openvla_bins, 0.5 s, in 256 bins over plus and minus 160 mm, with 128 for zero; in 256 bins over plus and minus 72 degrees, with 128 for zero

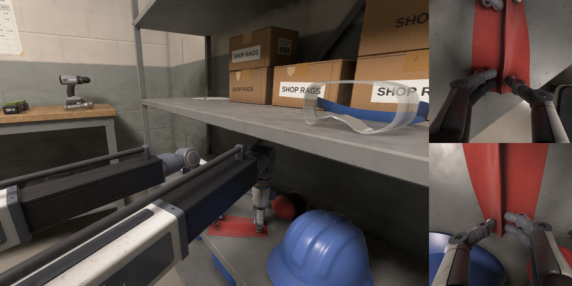R 146 273 701, 1 96 28, 16 -28 95, 13, tips 0 -15 145, 12 15 146, -12 14 146. L 6 263 732, 38 89 27, -19 36 -91, 13, tips 0 16 145, 12 -14 146, -12 -15 146. Camera 1018, -1 -97 -26

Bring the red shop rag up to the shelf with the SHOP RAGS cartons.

128 127 128 128 128 128 15 128 132 128 128 124 128 128 124 128 128 128 128 128 128 128 13 128 124 128 128 132 128 128 132 128
